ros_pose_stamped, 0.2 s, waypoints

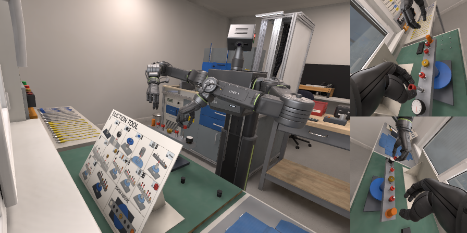R 439 -209 1062, 0 0 -100, 57 82 0, 26, tips 12 20 105, 20 58 105, 5 59 106, -8 34 55, -18 33 49. L 438 14 1024, -1 0 -100, -72 70 1, 12, tips 13 -26 104, 20 -50 105, 5 -51 105, -8 -35 51, -18 -34 47. Base. Camera 998 533 1273, -66 -70 -27, -74 67 8
right_pose: {position: {x: 0.4394, y: -0.2092, z: 1.0618}, orientation: {x: -0.300, y: -0.954, z: -0.002, w: 0.000}}
right_gripper: {position: 0.0258}
right_thumb: {thumb_x: 0.0122, thumb_y: 0.0200, thumb_z: 0.1046}
right_index: {index_x: 0.0204, index_y: 0.0583, index_z: 0.1054}
right_middle: {middle_x: 0.0052, middle_y: 0.0586, middle_z: 0.1058}
right_ring: {ring_x: -0.0083, ring_y: 0.0336, ring_z: 0.0554}
right_little: {little_x: -0.0182, little_y: 0.0334, little_z: 0.0494}
left_pose: {position: {x: 0.4381, y: 0.0142, z: 1.0236}, orientation: {x: 0.389, y: -0.921, z: -0.004, w: 0.005}}
left_gripper: {position: 0.0117}
left_thumb: {thumb_x: 0.0133, thumb_y: -0.0263, thumb_z: 0.1040}
left_index: {index_x: 0.0202, index_y: -0.0498, index_z: 0.1054}
left_middle: {middle_x: 0.0053, middle_y: -0.0513, middle_z: 0.1053}
left_ring: {ring_x: -0.0083, ring_y: -0.0345, ring_z: 0.0515}
left_little: {little_x: -0.0183, little_y: -0.0338, little_z: 0.0468}
base: {forward: 0.0000, left: 0.0000, turn_left: 0.000}

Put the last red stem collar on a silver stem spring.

right_pose: {position: {x: 0.4391, y: -0.2092, z: 1.0620}, orientation: {x: -0.300, y: -0.954, z: -0.002, w: 0.000}}
right_gripper: {position: 0.0254}
right_thumb: {thumb_x: 0.0123, thumb_y: 0.0201, thumb_z: 0.1047}
right_index: {index_x: 0.0204, index_y: 0.0574, index_z: 0.1053}
right_little: {little_x: -0.0180, little_y: 0.0334, little_z: 0.0491}
left_pose: {position: {x: 0.4391, y: 0.0062, z: 1.0160}, orientation: {x: 0.396, y: -0.918, z: -0.001, w: 0.008}}
left_gripper: {position: 0.0000}
left_thumb: {thumb_x: 0.0139, thumb_y: -0.0309, thumb_z: 0.1028}
left_index: {index_x: 0.0197, index_y: -0.0475, index_z: 0.1047}
left_middle: {middle_x: 0.0052, middle_y: -0.0488, middle_z: 0.1045}
left_ring: {ring_x: -0.0083, ring_y: -0.0346, ring_z: 0.0514}
left_little: {little_x: -0.0181, little_y: -0.0338, little_z: 0.0468}
base: {forward: 0.0000, left: 0.0001, turn_left: 0.000}
